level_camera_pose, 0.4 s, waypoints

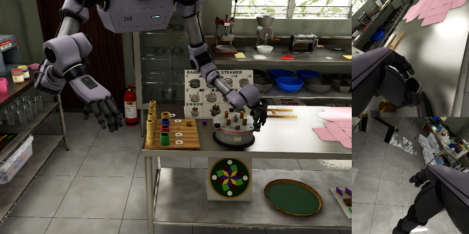R -216 392 809, 0 100 0, 89 0 -45, 96, tips 15 -12 123, 26 105 124, 5 106 125, -16 106 122, -40 102 103. L 416 688 1373, 0 100 0, -67 0 -75, 44, tips 16 -17 124, 23 -76 125, 5 -76 125, -11 -40 66, -27 -38 59. Base. Camera 806, 0 43 90, 100 0 0
R446598452500600500589500455096t500500500i500500500m500500500r500500500l500500500 L604672593500600500433500425044t500500500i500500500m500500500r500500500l500500500 B500500500

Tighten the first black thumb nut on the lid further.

L604672594500600500430500428021t499487500i499513500m500513500
